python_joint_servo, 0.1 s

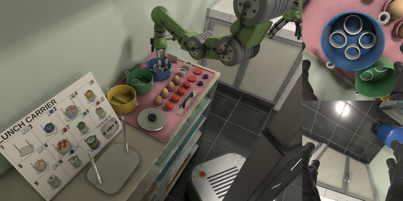R joints 32 -25 79 57 125 142 28, 410 -398 201, 0 0 -100, 42 91 0, 126, tips 18 -74 147, 18 74 147, -18 74 147, -18 -74 147. L joints 10 11 41 44 140 118 122, 569 281 108, 0 0 -100, -99 16 0, 126, tips 18 86 139, 18 -86 139, -18 -86 139, -18 86 139. Torso joints 840. Base. Camera -384 700 859, 65 -25 -72, -36 -93 0
right.servo_j([0.552, -0.441, 1.373, 0.989, 2.174, 2.483, 0.486])
right.gripper.move(0.126)
right.move_thumb(0.018, -0.074, 0.147)
right.move_index(0.018, 0.074, 0.147)
right.move_middle(-0.018, 0.074, 0.147)
right.move_ring(-0.018, -0.074, 0.147)
left.servo_j([0.168, 0.184, 0.724, 0.765, 2.447, 2.055, 2.126])
left.gripper.move(0.126)
left.move_thumb(0.018, 0.086, 0.139)
left.move_index(0.018, -0.086, 0.139)
left.move_middle(-0.018, -0.086, 0.139)
left.move_ring(-0.018, 0.086, 0.139)
torso.move(0.840)
base.move(0.000, 0.000, 0.000)

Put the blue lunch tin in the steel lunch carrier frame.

left.servo_j([0.168, 0.201, 0.677, 0.759, 2.475, 2.003, 2.154])
left.move_index(0.018, -0.086, 0.140)
left.move_middle(-0.018, -0.086, 0.140)
left.move_ring(-0.018, 0.086, 0.140)
